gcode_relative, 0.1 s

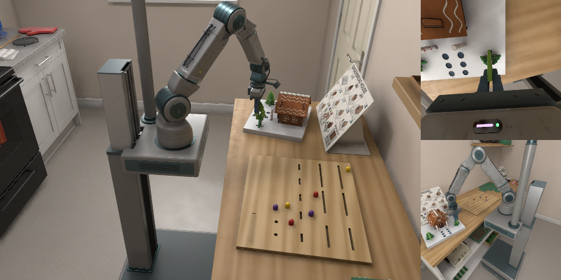R 384 337 111, 0 0 -100, -23 -97 0, 6. Base. Camera 359 -1272 984, -10 83 -55, 99 11 -1

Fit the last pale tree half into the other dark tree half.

G91 G1 X0.8 Y-0.7 Z-0.9 A0.0 B0.0 C0.0 S3.9
